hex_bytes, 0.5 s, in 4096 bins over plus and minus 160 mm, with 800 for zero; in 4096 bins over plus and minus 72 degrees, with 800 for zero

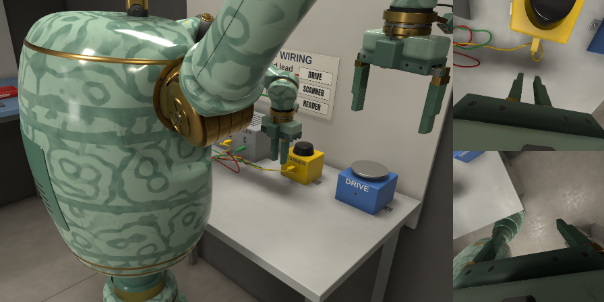R 258 193 567, 0 100 0, 56 0 -83, 110. L 159 481 999, 1 100 0, 69 -1 -72, 22. Base. Camera 584, 0 42 91, 100 -1 0

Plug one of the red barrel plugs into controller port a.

8008008008008008000007558017C3800800800CD4800800800
